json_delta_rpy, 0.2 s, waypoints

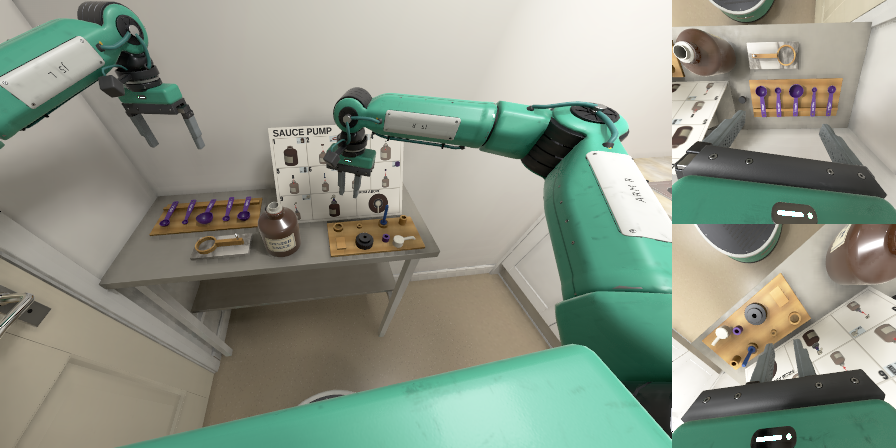R 611 -136 170, 0 0 -100, 50 86 0, 28. L 720 277 293, 0 0 -100, 26 97 0, 110. Camera 136 -14 548, 68 -12 -72, -18 -98 0

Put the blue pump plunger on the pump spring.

{"right": {"position": {"x": 4.1, "y": -42.9, "z": -4.8}, "rotation": {"roll": 0.1, "pitch": 0.1, "yaw": 0.0}}, "left": {"position": {"x": -0.1, "y": 0.7, "z": 0.1}}}
